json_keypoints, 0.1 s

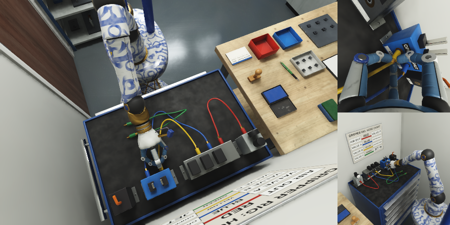R 690 -97 49, 84 -1 -54, 27 -86 44, 9, tips 0 -12 133, 13 9 130, -9 5 133. Base. Camera 767 -82 786, -33 13 -94, 40 92 -1
{"arm": {"points": [589.3, -96.5, 113.6, 686.4, -84.7, 42.5, 694.3, -109.7, 55.2], "thumb": [0.0, -12.1, 133.5], "index": [12.9, 8.6, 130.2], "middle": [-9.0, 4.6, 133.2]}, "base": [0.0, 0.0, 0.000]}

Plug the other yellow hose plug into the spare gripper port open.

{"arm": {"points": [590.9, -94.1, 114.5, 689.0, -86.0, 45.2, 694.5, -103.3, 53.9], "thumb": [0.0, -3.9, 128.0], "index": [6.5, 4.0, 127.1], "middle": [1.6, -0.8, 125.8]}, "base": [-0.1, 0.0, 0.000]}
